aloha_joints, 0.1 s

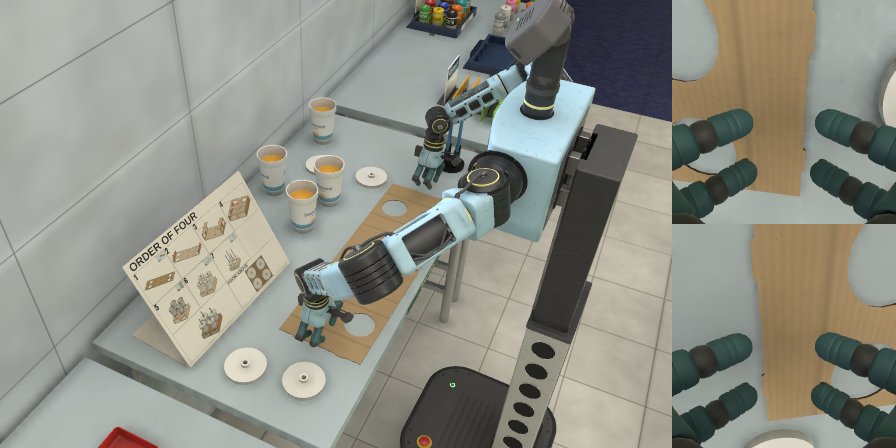R joints 43 70 -81 100 -106 54 121, 381 -324 45, 0 14 -99, 0 99 14, 34, tips 19 -25 110, 19 25 110, -19 25 110, -19 -25 110. L joints 78 68 -123 99 -96 43 122, 381 333 45, 0 -14 -99, 0 99 -14, 33, tips 19 25 110, 19 -25 109, -19 -25 109, -19 25 109. Torso joints 846. Base. Camera -152 1249 1325, 36 -66 -66, -88 -48 0
[1.365, 1.183, -2.152, 1.734, -1.670, 0.744, 2.132, 0.30, 0.019, 0.025, 0.110, 0.019, -0.025, 0.109, -0.019, -0.025, 0.109, -0.019, 0.025, 0.109, 0.754, 1.220, -1.411, 1.751, -1.849, 0.947, 2.117, 0.30, 0.019, -0.025, 0.110, 0.019, 0.025, 0.110, -0.019, 0.025, 0.110, -0.019, -0.025, 0.110, 0.846, 0.000, 0.000, 0.000]

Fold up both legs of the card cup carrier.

[1.318, 1.135, -2.154, 1.676, -1.663, 0.697, 2.128, 0.30, 0.019, 0.025, 0.110, 0.019, -0.025, 0.109, -0.019, -0.025, 0.109, -0.019, 0.025, 0.109, 0.733, 1.177, -1.419, 1.682, -1.840, 0.917, 2.078, 0.30, 0.019, -0.025, 0.109, 0.019, 0.025, 0.109, -0.019, 0.025, 0.109, -0.019, -0.025, 0.109, 0.846, 0.000, 0.000, 0.000]
